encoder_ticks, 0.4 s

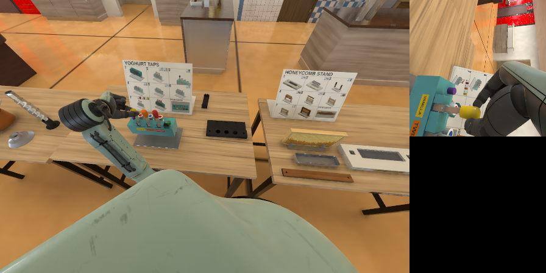R joints -104 38 117 -34 -103 -41, 80 610 232, 68 20 -70, -27 96 2, 13, tips 21 33 149, 21 74 150, 9 54 76, -13 52 67. Torso joints 496. Base. Head 53 55. Camera 73 58 665, 34 46 -82, 80 -60 0
866,2479,3376,1656,875,1577,13,21,33,149,21,74,150,9,54,76,-13,52,67,496,0,0,2048,2652,2674

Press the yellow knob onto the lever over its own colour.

866,2549,3371,1645,822,1539,23,21,25,149,20,84,150,9,53,79,-13,51,72,496,0,0,2048,2650,2674
